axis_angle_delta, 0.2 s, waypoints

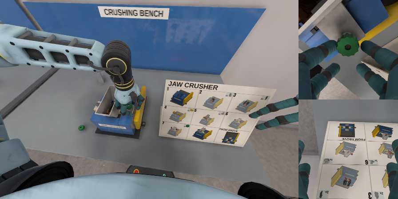R 284 -369 271, 0 0 -100, 0 100 0, 112, tips 19 -66 131, 19 66 131, -19 66 131, -19 -66 131. L 346 101 187, 0 -1 -100, 75 -66 0, 29, tips 18 24 131, 19 -21 131, -19 -20 131, -19 20 131. Camera 126 6 542, 60 5 -79, 9 -100 0

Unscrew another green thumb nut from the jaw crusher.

right position: 0.0 0.0 0.0; thumb: 0.0 0.0 0.0; index: 0.0 0.0 0.0; ring: 0.0 0.0 0.0
left position: 0.0 0.0 0.0; gripper: 2.4; thumb: 0.0 -0.5 0.0; index: 0.0 0.0 0.0; middle: 0.0 0.3 0.0; ring: 0.0 -0.3 0.0
